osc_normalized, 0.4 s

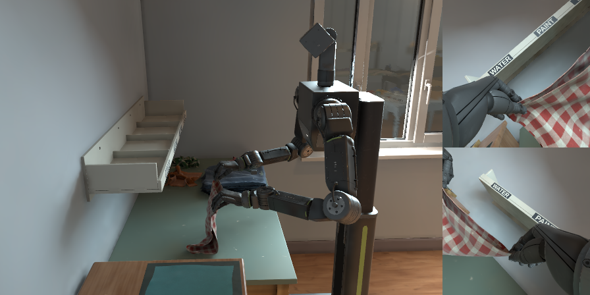R 484 -114 195, 66 26 -71, 66 26 71, 0, tips 12 36 105, 17 43 106, 4 38 105, -10 38 102, -23 40 92. L 485 162 195, 70 -12 -71, -69 13 -71, 0, tips 17 -32 106, 21 -44 106, 4 -41 106, -10 -38 102, -23 -40 92. Base. Camera 453 1501 867, 0 -95 -31, -100 0 -2

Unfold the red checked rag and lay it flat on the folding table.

[-0.206, -0.003, -0.262, 0.000, 0.000, 0.000, 1.00, 0.000, 0.000, 0.000, 0.000, 0.000, 0.000, 0.000, 0.000, 0.000, 0.000, 0.000, 0.000, 0.000, 0.000, 0.000, -0.203, 0.005, -0.272, 0.000, 0.000, 0.000, 1.00, 0.000, 0.000, 0.000, 0.000, 0.000, 0.000, 0.000, 0.000, 0.000, 0.000, 0.000, 0.000, 0.000, 0.000, 0.000, 0.000, 0.000, 0.000]
